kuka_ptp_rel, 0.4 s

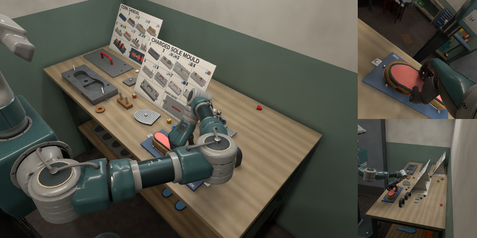R joints 85 30 -98 81 115 -104 -128, 472 -114 49, -1 -4 -100, -100 -2 1, 23, tips 17 20 106, 17 73 107, 6 43 74, -10 40 66, -21 39 59. Torso joints 681. Base. Camera 46 -519 772, 52 52 -68, 70 -71 -1

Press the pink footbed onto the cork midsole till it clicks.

PTP_REL {A1 -0.16, A2 0.59, A3 0.12, A4 0.92, A5 0.09, A6 0.43, A7 0.75}
GRIP(23.3)
